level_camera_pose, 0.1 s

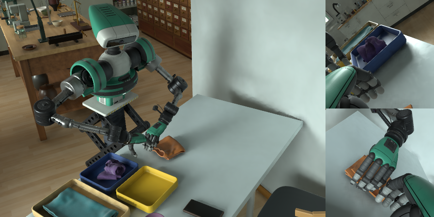R -166 980 1410, 15 98 14, 71 -20 67, 46, tips 15 16 124, 21 77 125, 4 78 125, -13 78 122, -27 80 109. L -119 1035 1526, -15 98 -15, 71 21 67, 45, tips 14 -17 124, 21 -77 125, 4 -77 125, -13 -77 122, -27 -79 110. Base. Camera 1075, -3 47 88, 100 6 0
R459745602515598514571480567046t500500500i500500500m500500500r500500500l500500500 L470759631485598485571521567045t500500500i500500500m500500500r500500500l500500500 B500500500

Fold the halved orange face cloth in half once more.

L470759631483597484571523567045
